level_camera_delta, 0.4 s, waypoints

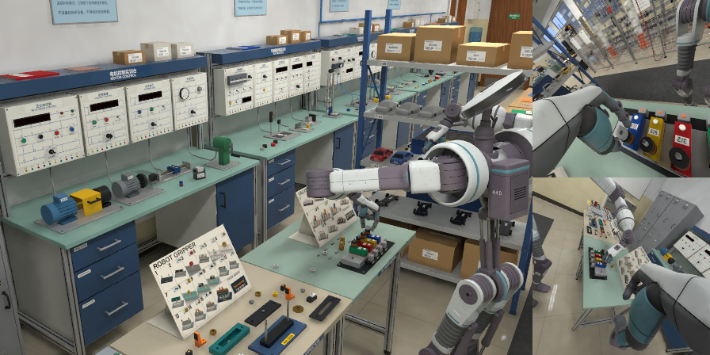R 882 785 2518, 0 100 0, -93 0 -36, 22, tips 24 29 133, 25 88 135, 9 54 92. L 503 1058 2240, 0 100 0, -98 0 -17, 2, tips 3 -41 153, 41 -72 155, 9 -55 88. Base. Camera 1169, 0 34 94, 100 0 0

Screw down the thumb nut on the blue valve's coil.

R500500500500500500501t500500500i500500500m500499500 L500500500500500500513t519507500i483493500m500500500 B500500500
